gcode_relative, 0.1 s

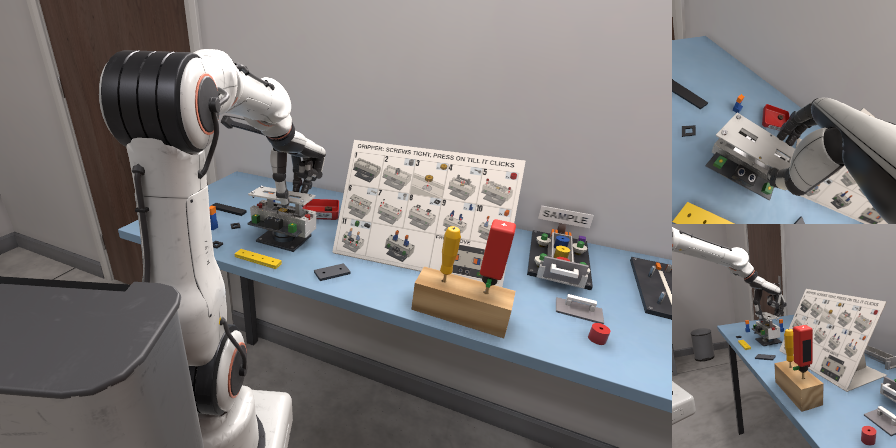R 633 -40 962, 2 0 -100, 94 -35 2, 55, tips 21 27 177, 33 104 178, 9 104 177, -14 60 80, -31 59 73. Base. Camera -353 -218 1391, 89 6 -46, 8 -100 2

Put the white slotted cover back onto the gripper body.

G91 G1 X-0.6 Y-0.8 Z-4.6 A0.8 B-0.4 C0.0 S40.4
